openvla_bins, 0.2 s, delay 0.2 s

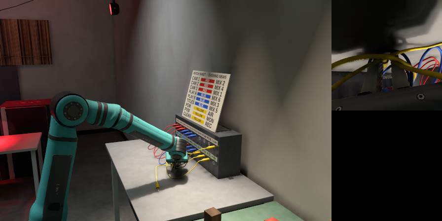R 56 294 1475, -1 51 86, -100 1 -2, 14. Camera 604, -1 -98 -20

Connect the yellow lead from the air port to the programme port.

128 128 128 128 128 128 0
